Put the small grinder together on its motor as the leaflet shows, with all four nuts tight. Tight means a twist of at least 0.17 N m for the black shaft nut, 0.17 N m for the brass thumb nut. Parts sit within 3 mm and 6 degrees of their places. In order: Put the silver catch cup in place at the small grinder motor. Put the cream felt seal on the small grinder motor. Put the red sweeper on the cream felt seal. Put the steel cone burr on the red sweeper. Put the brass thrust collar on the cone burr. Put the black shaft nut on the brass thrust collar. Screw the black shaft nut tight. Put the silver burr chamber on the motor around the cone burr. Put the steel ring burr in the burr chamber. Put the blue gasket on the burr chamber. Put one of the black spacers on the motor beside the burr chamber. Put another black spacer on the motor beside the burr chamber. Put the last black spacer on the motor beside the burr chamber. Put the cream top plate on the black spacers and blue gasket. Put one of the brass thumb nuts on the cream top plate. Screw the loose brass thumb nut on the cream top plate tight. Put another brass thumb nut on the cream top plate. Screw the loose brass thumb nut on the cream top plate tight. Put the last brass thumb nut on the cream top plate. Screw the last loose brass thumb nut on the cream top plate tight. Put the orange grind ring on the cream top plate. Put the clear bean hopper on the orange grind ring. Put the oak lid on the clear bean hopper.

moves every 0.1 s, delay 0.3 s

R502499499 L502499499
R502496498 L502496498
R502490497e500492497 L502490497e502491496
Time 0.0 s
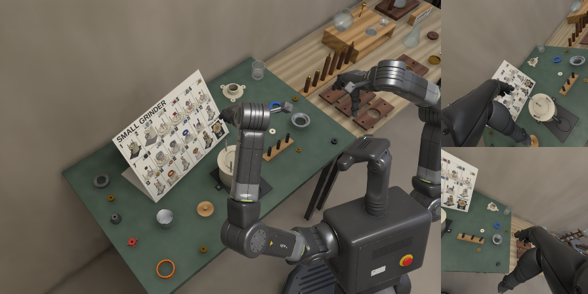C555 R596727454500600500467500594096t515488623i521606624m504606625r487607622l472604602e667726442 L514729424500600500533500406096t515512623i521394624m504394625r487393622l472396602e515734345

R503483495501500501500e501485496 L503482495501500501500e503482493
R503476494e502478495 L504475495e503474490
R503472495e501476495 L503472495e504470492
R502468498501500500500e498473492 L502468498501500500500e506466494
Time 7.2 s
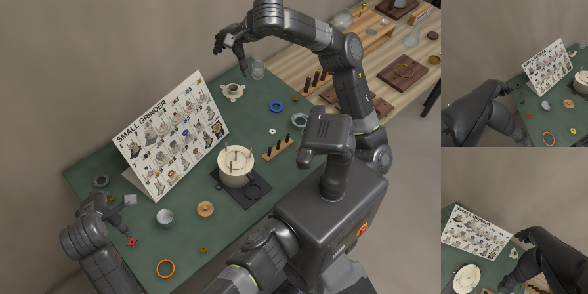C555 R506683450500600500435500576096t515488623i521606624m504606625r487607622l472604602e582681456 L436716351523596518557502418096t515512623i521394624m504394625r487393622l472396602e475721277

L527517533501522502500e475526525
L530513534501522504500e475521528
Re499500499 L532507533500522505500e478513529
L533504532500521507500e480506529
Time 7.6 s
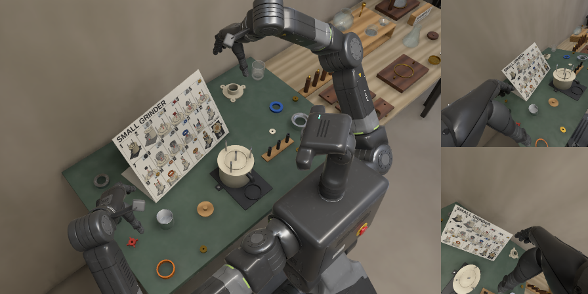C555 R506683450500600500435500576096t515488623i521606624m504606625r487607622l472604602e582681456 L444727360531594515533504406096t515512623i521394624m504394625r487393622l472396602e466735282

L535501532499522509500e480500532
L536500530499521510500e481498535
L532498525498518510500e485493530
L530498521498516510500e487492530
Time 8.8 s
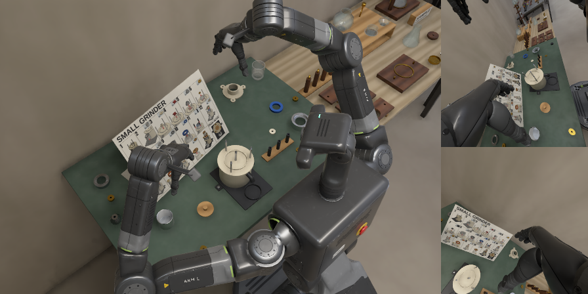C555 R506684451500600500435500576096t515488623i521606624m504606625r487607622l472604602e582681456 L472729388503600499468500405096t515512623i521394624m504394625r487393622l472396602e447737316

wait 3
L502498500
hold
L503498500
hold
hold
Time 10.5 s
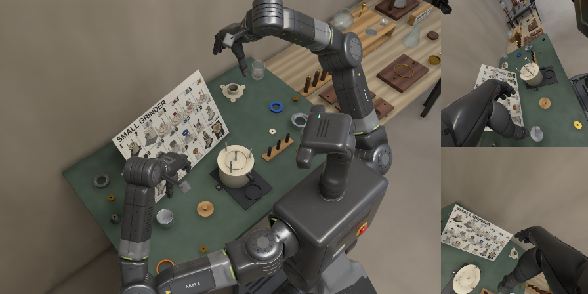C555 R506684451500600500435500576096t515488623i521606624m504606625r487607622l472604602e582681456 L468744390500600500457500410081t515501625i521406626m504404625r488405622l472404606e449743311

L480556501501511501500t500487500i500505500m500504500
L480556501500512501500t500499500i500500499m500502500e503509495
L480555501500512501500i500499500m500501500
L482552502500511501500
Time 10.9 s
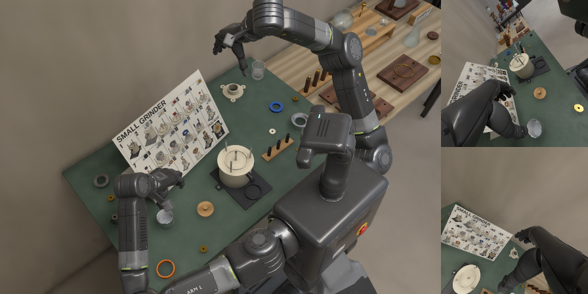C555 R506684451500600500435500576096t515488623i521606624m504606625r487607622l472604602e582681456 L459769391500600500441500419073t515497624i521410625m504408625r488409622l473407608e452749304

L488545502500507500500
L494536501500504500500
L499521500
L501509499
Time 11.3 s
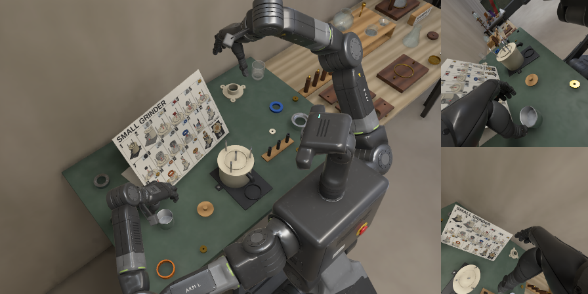C555 R506684451500600500435500576096t515488623i521606624m504606625r487607622l472604602e582681456 L451790391500600500430500429071t515496625i521409625m504410625r488409622l473407608e452753304

L501501500
L502500500
hold
hold
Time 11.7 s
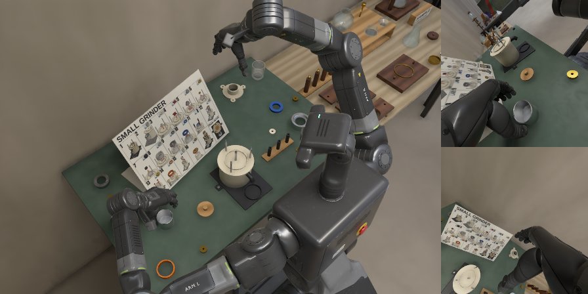C555 R506684451500600500435500576096t515488623i521606624m504606625r487607622l472604602e582681456 L450798391500600500428500430072t515496624i521409625m504410625r488409622l473407608e453756304

hold
L500509500
L500519500
L500522500
L501516500
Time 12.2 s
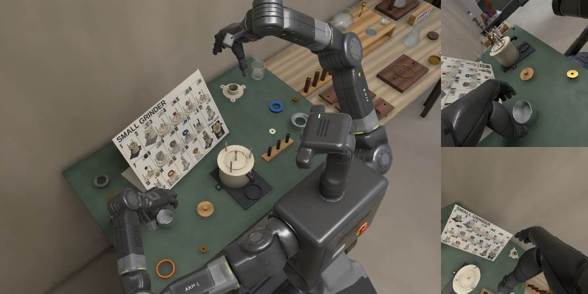C555 R506684451500600500435500576096t515488623i521606624m504606625r487607622l472604602e582681456 L450799391500600500428500430072t515496624i521409625m504410625r488409622l473407608e453756304

L501508500
L502503500
hold
hold
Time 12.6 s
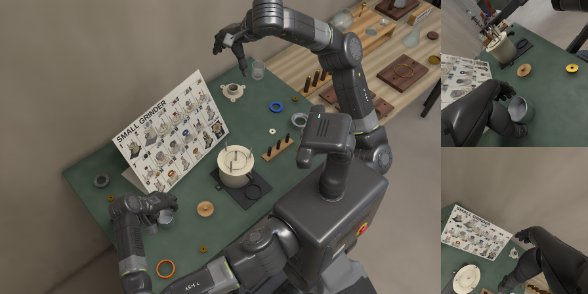C555 R506684451500600500435500576096t515488623i521606624m504606625r487607622l472604602e582681456 L450805392500600500428500430072t515496624i521409625m504410625r488409622l473407608e453758304

L501499500
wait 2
Lt500495500i500506500m500506500r500506500l500509501
Lt500489500i500511500m500511500r500511500
Lt500488500i500512500m500512500r500512500l500508501
Lt500497500i500501500m500501500r500506500
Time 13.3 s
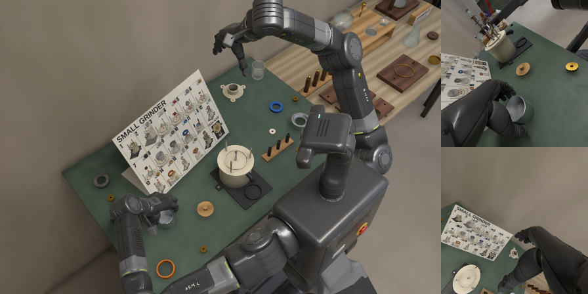C555 R506684451500600500435500576096t515488623i521606624m504606625r487607622l472604602e582681456 L450807392500600500428500430072t515496624i521409625m504410625r488409622l473407608e453759304

Lt500491499i500504499m500501499r500505500l500505500
Lt501483498i500508499m500503499
Lt501479497i500511499m500506499r500502500
Li499511499
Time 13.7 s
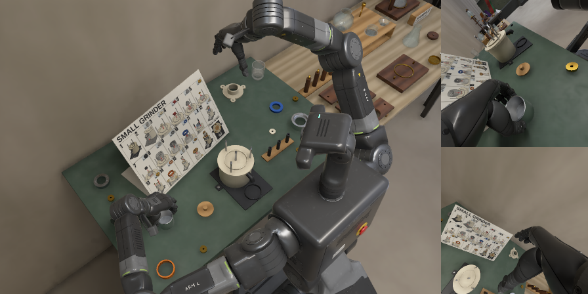C555 R506684451500600500435500576096t515488623i521606624m504606625r487607622l472604602e582681456 L450807392500600500428500430052t515487625i521419625m504421625r488420622l473417609e453759304

Lt501480496i499515498m500508499r500503500l500503500
hold
Lr500503500
hold
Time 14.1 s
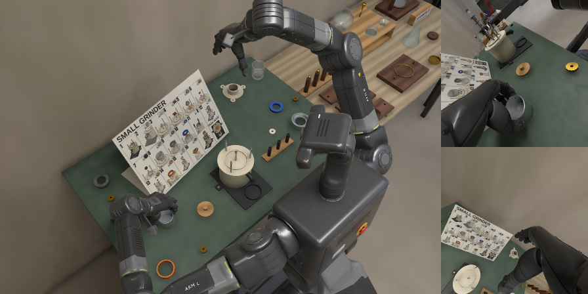C555 R506684451500600500435500576096t515488623i521606624m504606625r487607622l472604602e582681456 L450807392500600500428500430049t515483624i521419625m504419625r488423622l473421609e453759304

Lt501482497i500514499
L501497500t501483497i500513499m500507499
L503489500t501484497i499512499
L508481501500501501500t501485498i499511499m500506499
L522479504500503501500t501486498i499510499m501505499
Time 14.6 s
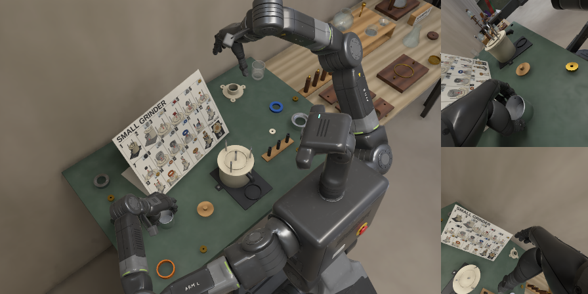C555 R506684451500600500435500576096t515488623i521606624m504606625r487607622l472604602e582681456 L450807392500600500428500430049t515484624i521419625m504420625r488426622l473424609e453759304

L537483507500506500500t501487498
L550485510500507500500t501488498i500509499
L555486511500508500500m500504499
L557487511500509500500e494502515
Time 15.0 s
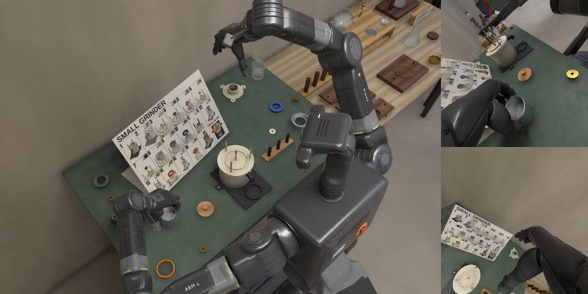C555 R506684451500600500435500576096t515488623i521606624m504606625r487607622l472604602e582681456 L455801392499600500427500432049t515484624i521420625m504421625r488426622l473424609e453757304

L558488511500509499500t501486498e494506520
L558490511500509499500i499509499e493508525
L557491511500508500500t501485498m500505499e494513531
L558492511500509500500e494513537
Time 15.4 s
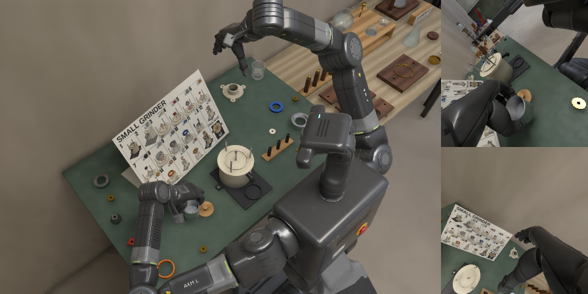C555 R506684451500600499435500576096t515488623i521606624m504606625r487607622l472604602e582681456 L473797396499600500420499439049t515485624i521420625m504421625r488426622l473424609e452759308

L557491512500509500500
L557491512500509499500
L558492512501508499500
L556496510501508500500
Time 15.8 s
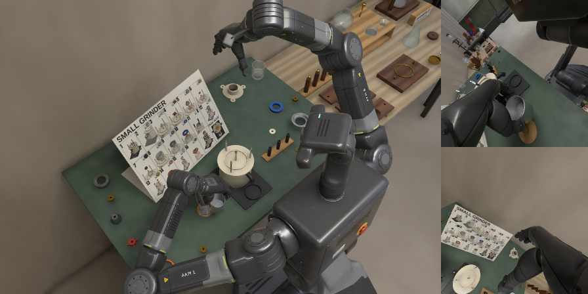C555 R506684451500600500435500576096t515488623i521606624m504606625r487607622l472604602e582681456 L498794401499600500413499451049t515485624i521420625m504421625r488426622l473424609e449763320

L554499510500508500500
L550504509500508500500
L546508509500507500500
L536513508501506500500
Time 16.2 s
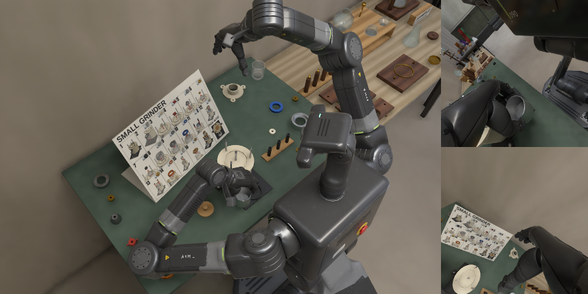C555 R506684451500600500435500576096t515488623i521606624m504606625r487607622l472604602e582681456 L519792405499600500408499461049t515485624i521420625m504421625r488426622l473424609e449768341

L524516508
L510519507500502499500
L501519506
L498514504
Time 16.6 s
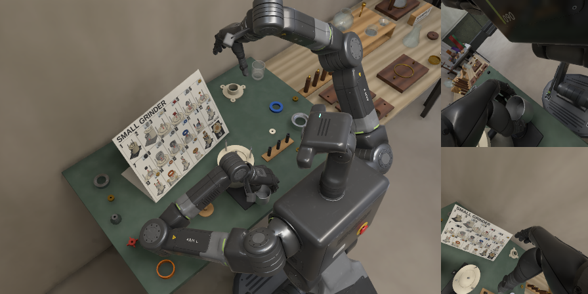C555 R506684451500600499435500576096t515488623i521606624m504606625r487607622l472604602e582681456 L535796409499600500405499469049t515485624i521420625m504421625r488426622l473424609e454773359

L499507502
hold
hold
hold
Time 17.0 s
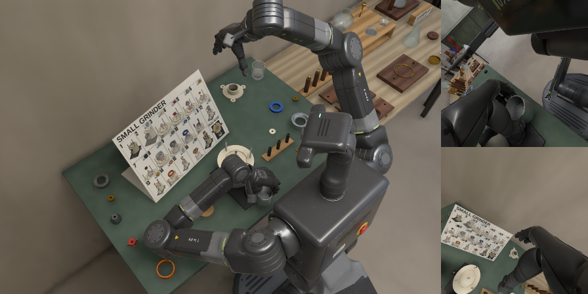C555 R506684451500600500435500576096t515488623i521606624m504606625r487607622l472604602e582681456 L536802411500600500405500470049t515485624i521420625m504421625r488426622l473424609e456777360

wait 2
L495499505
L490499511t501486498
L486499515499500501500
L486499515
L488499514
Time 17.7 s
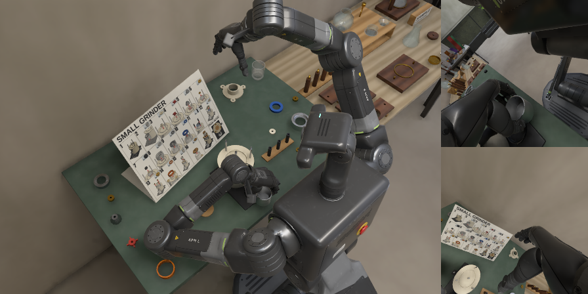C555 R506684451500600499435500576096t515488623i521606624m504606625r487607622l472604602e582681456 L535803412500600500405500470049t515485624i521420625m504421625r488426622l473424609e456778359

L490499512
L493500508
L495502506
L498505503
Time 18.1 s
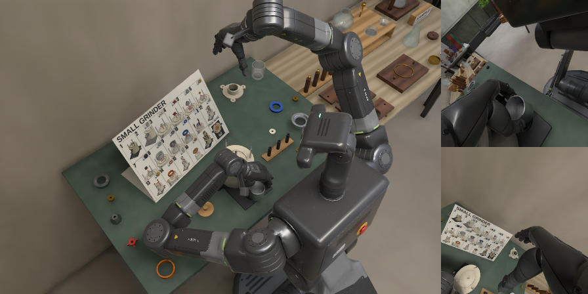C555 R506684451500600499435500576096t515488623i521606624m504606625r487607622l472604602e582681456 L530803418499600499405499470049t515485624i521420625m504421625r488426622l473424609e456776360

L500506501
L501505500
hold
hold
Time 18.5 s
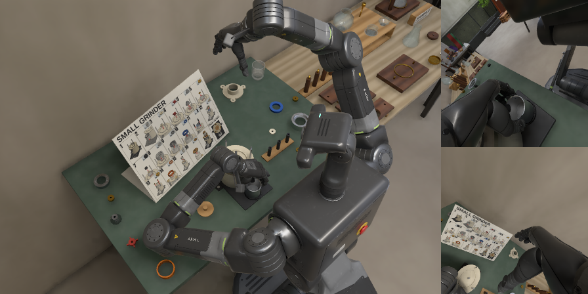C555 R506684451500600500435500576096t515488623i521606624m504606625r487607622l472604602e582681456 L527804420499600499405499470049t515485624i521420625m504421625r488426622l473424609e456776360

hold
Rm500499500
Ri498500500m500485500r500492501l500499501
Ri496500500m500453485r500462496l502480507
Ri495500500m501445465r502437471l505448498
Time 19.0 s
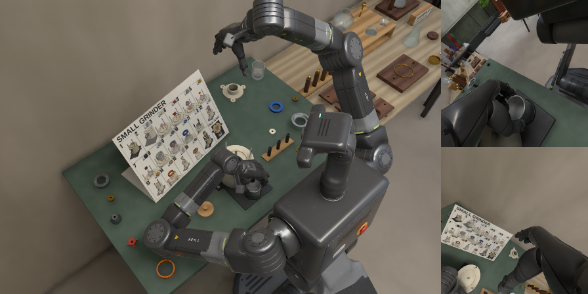C555 R506684451500600499435500576096t515488623i521606624m504606625r487607622l472604602e582681456 L527805420499600499405499470049t515484624i521420625m504421625r488426622l473424609e456777360

Rm502458453r502446450l507437471
Ri498500500m502482464r502473451l505458452
Rr501495473l502486464
Rl500501482
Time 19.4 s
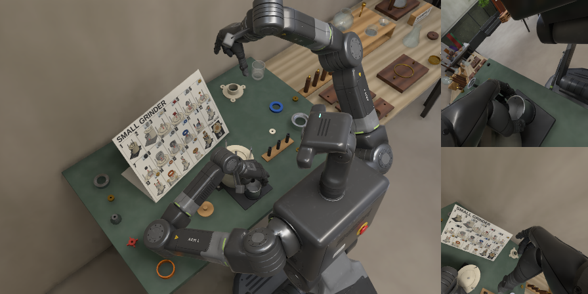C555 R506684451500600499435500576077t515488623i517605624m505553601r488553606l475566607e582681456 L527805420499600499405499470049t515485624i521420625m504421625r488426622l473424609e456777360

Rr500501497l500501496
R504506502500499500500t500505501i500495501l501501496e507502506 Lt500493500i500505500m501502500
R509520506500498500500t500511501i500489501e520504515 L501500499500499500500t500499500i500501500m500501500
R515534512500496500500t500512501i500489501e533507524 Lt500501500i500499500m500499500r500499500l500499500
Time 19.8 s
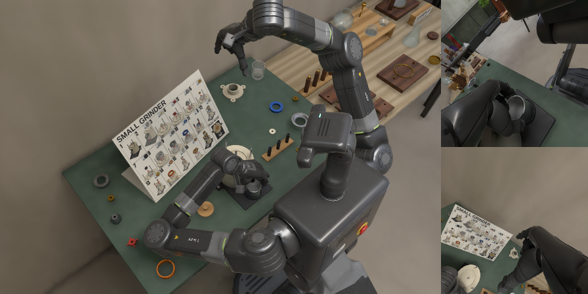C555 R506684451500600499435500576072t515488623i516605624m506543575r490540568l478539562e582681456 L527805420499600499405499470049t515484624i521420625m504421625r488426622l473424609e456777360

R519545516500495500500t500511500i500488496e537514531 L501500500t500502500i500498500m500498500r500498500l500498500
R521551518500494500500t500510494i500487487 L502495499t500502500i500498500m500498500r500497500l500497500
R521553518500494500500t500512487i500486483 L504486496t500503500i500497500m500497500r500496500l500496500
R521552518500493500500t501511483i501489487 L506477492500499500500t500509500i500492500m500492500r500487500l500488500
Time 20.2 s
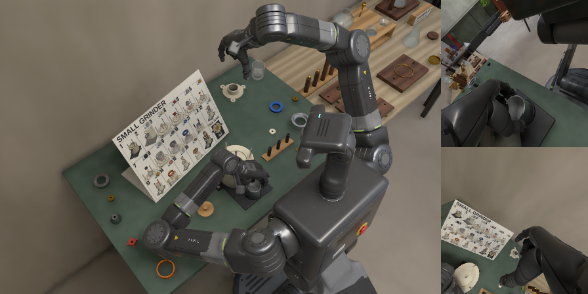C555 R510693454500600500432500573055t515499624i516594625m506543575r490541566l479539560e588682460 L527805420499600499405499469052t515486624i521418626m504419625r488426622l473424609e456777360

R521551517499493500500t500509487i500497494 L506471488500498500500i500494500r500487500l500487499e494484502
R521552517499494500500i500497499 L497467486500493500500r500490500l500491499e490480495
R520553517500494500500t500504498i500497500 L482461489500487500500e486475485
R520553518500494500500i500499500 L469457492500483500500
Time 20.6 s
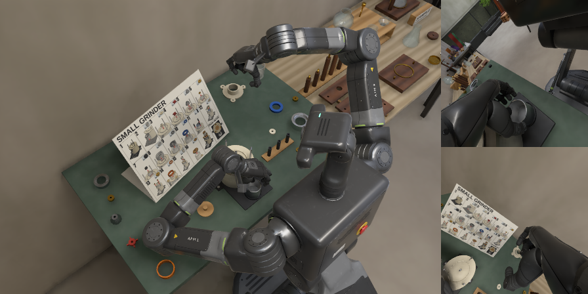C555 R517714461500600500426500567031t516514610i516576608m506543575r490541566l479539560e601693474 L529800419499600499405499469064t515492625i521412626m504414625r488417622l472414609e455775361

R519553517500493500500t501506499i501496498m500500498r500500499l500500499 L464454494500481500500
R520553517500493500500t500501500i500499500m500500499r501500500l500499500 L463455494500481500500
R520552517500494500500t500502499i500496499l500500499 L464457494500481500500
R521552518500494500500t500505499i501493498m500500497r500500497l500500498 L463464495500480500500
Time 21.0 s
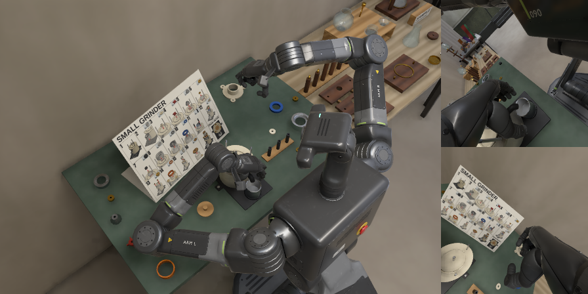C555 R524732467500600500421500562026t516518606i516574608m506543575r490541566l479539560e613706483 L523787415499600499410499456070t515496624i521411626m504411625r488410622l472408608e450767356

R520552518500494500500t500499500i500501500m500500501r499500500l500500501 L464477495500480500500
R520552517500494500500t500498501l500500501 L463488494500480501500
R520552517500494500500i499505502r500500502 L463495494500481501500
R520552517500494500500 L463498494500481500500
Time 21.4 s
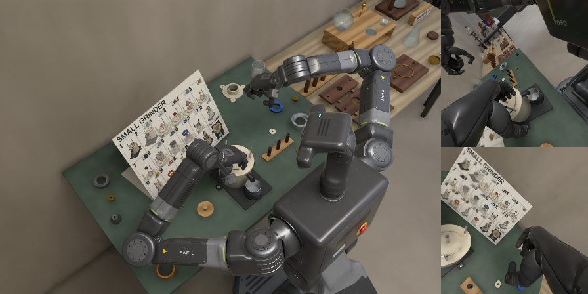C555 R533756475500600500416500554018t516523605i517568606m506543572r490540564l479539558e626721487 L506769413500600500428500431070t515496624i521411626m504411625r488410622l472408608e446757345

R521553518500494500500 L462500494500480500500
R521553518501494500500e528520490 L462500494500480500500
R520552517501494500500 L463499494500480501500
R519552517500494500500 L463499494501480501500
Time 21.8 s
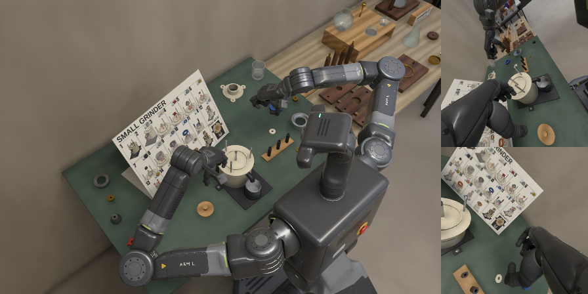C555 R540777482500600499412500547023t516520606i516573608m506543574r490540566l478539559e638733487 L492768411500600500448500414070t515496624i521411626m504411625r488410622l472408608e446754332

R519552517500494500500 L463500494500480500500
R515546514500495501500 L466499495500482500500
R510539509 L471499496500485500500
R505528503500499500500 L480500497501489501500
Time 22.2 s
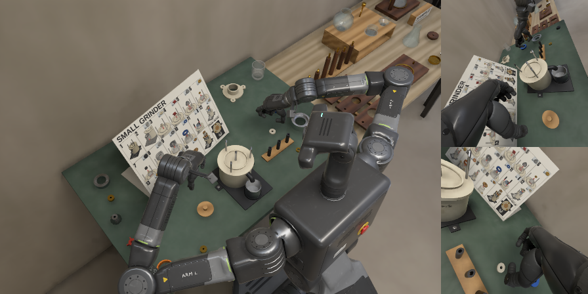C555 R547795488500600500408501540023t516520606i516573608m506543574r490540566l478539559e648741483 L479768409500600500470500405070t515496624i521411626m504411625r488410622l472408608e447751320

R502515500 L490500498
R500505500 L497499499
hold
R500500500
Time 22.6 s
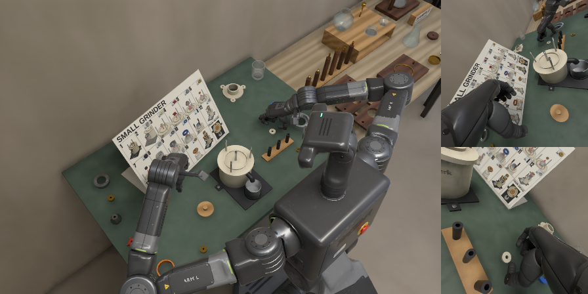C555 R552812492500600500406500535023t516520606i516573608m506543574r490540566l478539559e651746481 L467768408500600501492501400070t515496624i521411626m504411625r488410622l472408608e449750314

hold
hold
hold
hold
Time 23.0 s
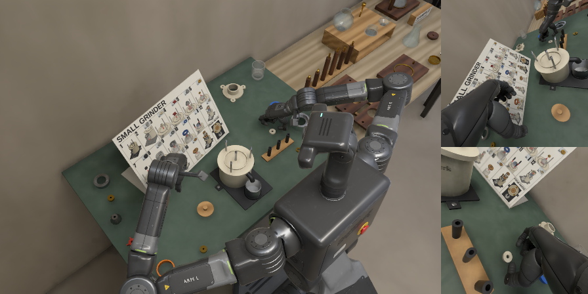C555 R551813493500600500407500536023t516520606i516573608m506543574r490540566l478539559e651746481 L466768408499600501492501400070t515496624i521411626m504411625r488410622l472408608e449750314

hold
R500498499
L500499499
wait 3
R501507499
R502515499
R502518499
R501514499
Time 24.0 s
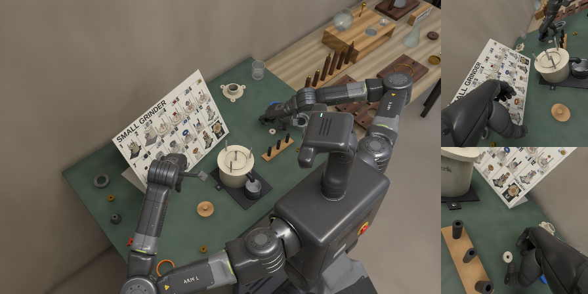C555 R551812492500600500407500536023t516520606i516573608m506543574r490540566l478539559e651746481 L466768408499600501492501400070t515496624i521411626m504411625r488410622l472408608e449750313

R500507499
R500503500
hold
hold
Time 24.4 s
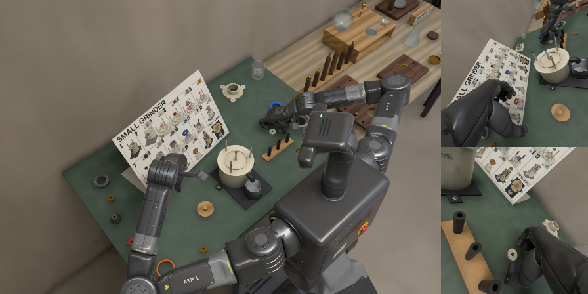C555 R552818492500600500407500536023t516520606i516573608m506543574r490540566l478539559e650748482 L466768408499600501492501400070t515496624i521411626m504411625r488410622l472408608e449750313

hold
Rt501505500i501495500
hold
Ri501495500
Rt500502500i500495500
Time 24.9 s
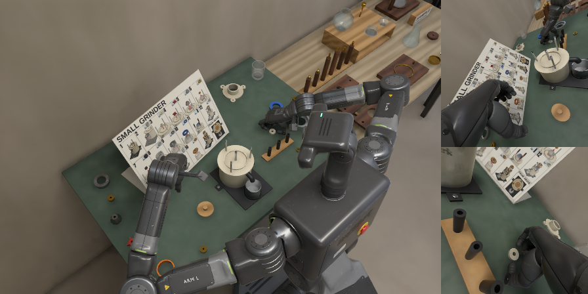C555 R552819492500600500407500536023t516520606i516573608m506543574r490540566l478539559e650748482 L466768408499600501492501400070t515496624i521411626m504411625r488410622l472408608e449750313

Rt500502500i500495500
Ri500495500
Rt501503500i501495500
Rt500504500i500497500
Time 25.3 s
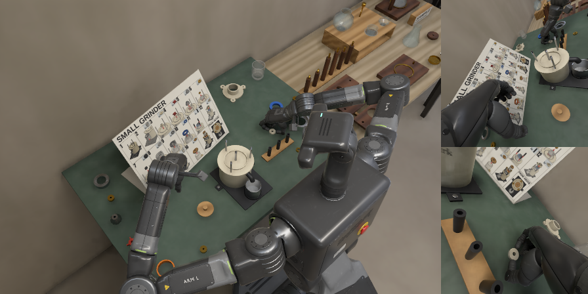C555 R552819492500600500407500536015t517525607i517567608m506543574r490540566l478539559e650748482 L466768408499600501492501400070t515496624i521411626m504411625r488410622l472408608e449750313

Rt500501499i500498499m500500499
Rt500503498i501497498m500500497r500500497l501500498
hold
Rt501504499i501495498m500500497r500500497l501500497
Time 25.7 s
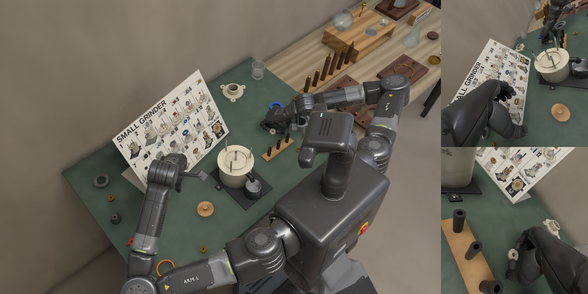C555 R552819492500600500407500536011t517527607i518563608m506543574r490540566l478539559e650748482 L466768408499600501492501400070t515496624i521411626m504411625r488410622l472408608e449750313

Rt500503499m500500497r500500497
R500499499m500500497r500500497l500500498
R500494499m500500497r500500497l500500498
R498487497
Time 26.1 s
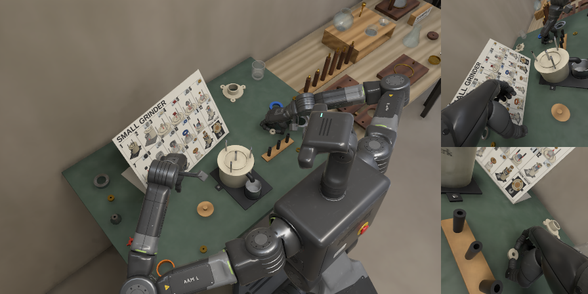C555 R552819492500600500407500536011t518528607i518564608m506543571r490540563l479539557e650748482 L466768408499600501492501400070t515496624i521411626m504411625r488410622l472408608e449750314

R493478490m500500497r500501497l501501498
R486473480500499500500e491492506
R478468471500498500500e483491510
R474464466m500501498r499501499l500501499e476490512
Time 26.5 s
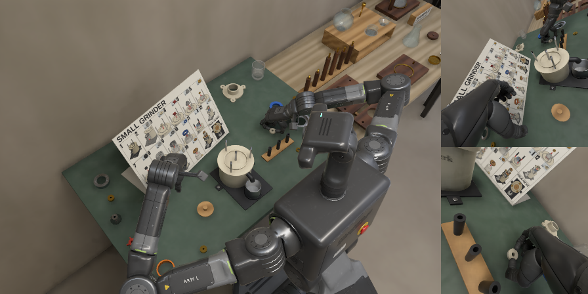C555 R551816492500600500407500536010t518528607i518563608m506543568r490540560l479539555e650748482 L466768408499600501492501400070t515496624i521411626m504411625r488410622l472408608e449750314

R472461463500498500500t500504498i501495498e470490512
R472460462t499504498e466487513
R472461462500498500500r500501499e461485512 Le500498499
R472462463e458483511
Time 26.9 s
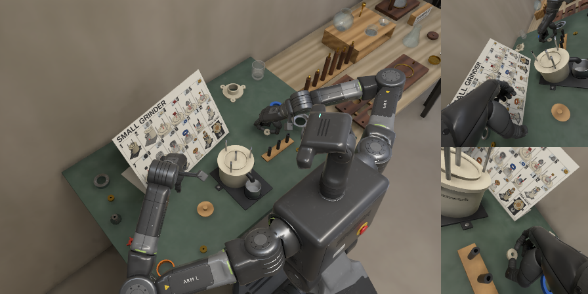C555 R543804481500600500406500534010t518529607i518563608m506544565r490541558l479541553e644745485 L466768408499600501492501400070t515496624i521411626m504411625r488410622l472408608e448751314

R472461462500498500500e454480508
R473462462e452478505
R472462462500498500500e452474502
R471463462e449473498
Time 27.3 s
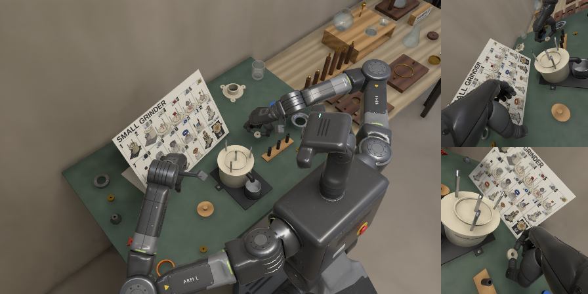C555 R531789466500600500405500532010t517529607i518563608m506544564r490542557l479541552e630739489 L466768408499600501492501400070t515496624i521411626m504411625r488410622l472408608e448750314

R470469460500498500500
R471478459
R478496468 L501499500
R487511481500499501500
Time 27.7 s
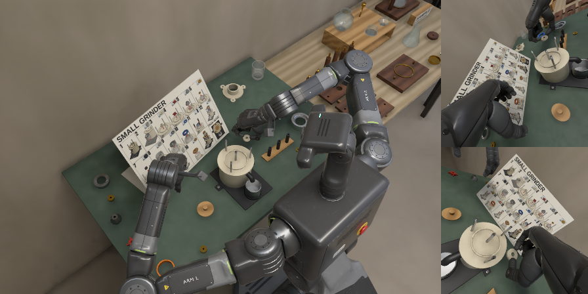C555 R520775452500600500405500530010t517529607i518563608m506544564r490542557l479541552e611730491 L466768408499600501492501400070t515496624i521411626m504411625r488410622l472408608e448750314

R495514492
R500508498
hold
hold
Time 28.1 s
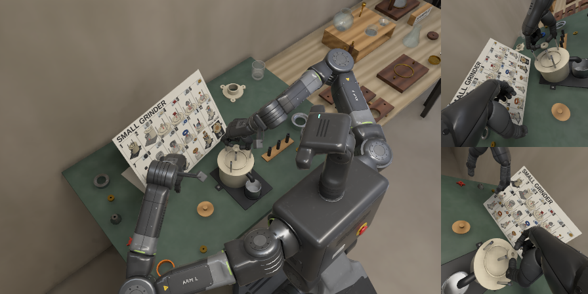C555 R512774440500600500404500528010t517529607i518563608m506544564r490542557l479541552e594726488 L466768408499600501492501400070t515496624i521411626m504411625r488410622l472408608e448750314

hold
hold
hold
hold
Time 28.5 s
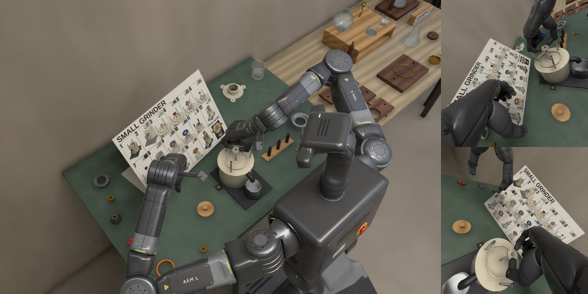C555 R512776440500600500404500528010t517529607i518563608m506544564r490542557l479541552e594727488 L466768408499600501492501400070t515496624i521411626m504411625r488410622l472408608e448750314

hold
R502500500
R503500500
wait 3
R502500501498500500500
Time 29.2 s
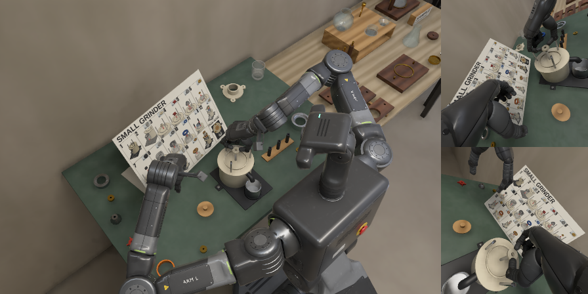C555 R512776440500600500404500528010t517529607i518563608m506544564r490542557l479541552e594727488 L466768408499600501492501400070t515496624i521411626m504411625r488410622l472408608e448750314

R502502502497500500500
R502506502
R502510501
R501515500
R501520500
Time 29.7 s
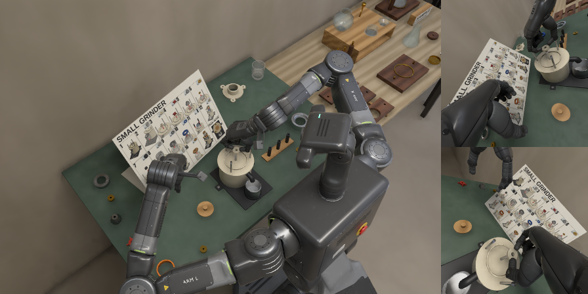C555 R512776441500600498404501528010t517529607i518563608m506544564r490542557l479541552e595728489 L466768408499600501492501400070t515496624i521411626m504411625r488410622l472408608e448750314

R502522500
R502522500
R502518500
R502514500
